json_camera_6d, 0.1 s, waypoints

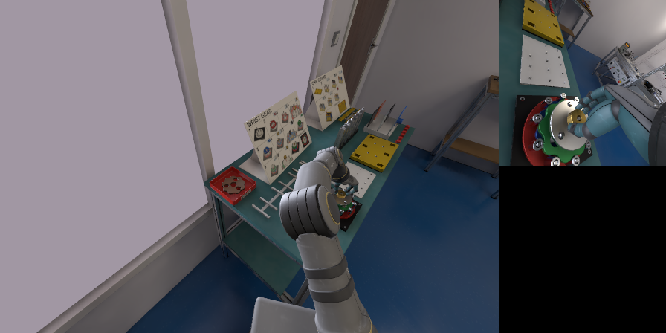R 351 98 756, -1 70 71, 100 1 0, 25, tips 14 20 105, 20 57 105, 5 59 105. Base. Camera 1480, 0 -73 -68
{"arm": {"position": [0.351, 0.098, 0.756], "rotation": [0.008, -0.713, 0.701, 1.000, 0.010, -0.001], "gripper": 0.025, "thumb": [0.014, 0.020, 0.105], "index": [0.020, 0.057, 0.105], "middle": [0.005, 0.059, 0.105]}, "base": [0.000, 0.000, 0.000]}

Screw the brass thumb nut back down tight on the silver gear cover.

{"arm": {"position": [0.352, 0.098, 0.756], "rotation": [0.639, -0.547, 0.540, 0.768, 0.427, -0.477], "gripper": 0.010, "thumb": [0.014, 0.036, 0.100], "index": [0.019, 0.052, 0.104], "middle": [0.005, 0.052, 0.103]}, "base": [0.000, 0.001, -0.001]}
